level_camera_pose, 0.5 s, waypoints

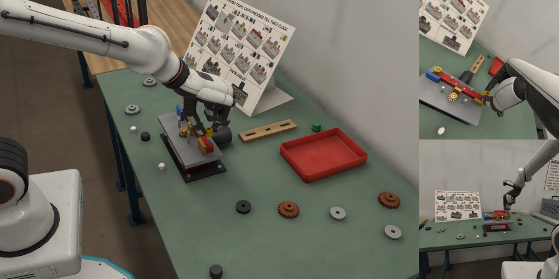R -1 611 790, 3 100 2, 92 -3 39, 3, tips 21 49 176, 22 82 178, 10 64 89, -15 60 80, -31 59 73. Base. Camera 755, 0 64 77, 100 0 0
R500653447503600502592497539003t500500500i500500500m500500500r500500500l500500500 B500500500

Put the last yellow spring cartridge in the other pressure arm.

R500654448503600502592497539000t502515495i502484495r500501500l501499500 B501499500
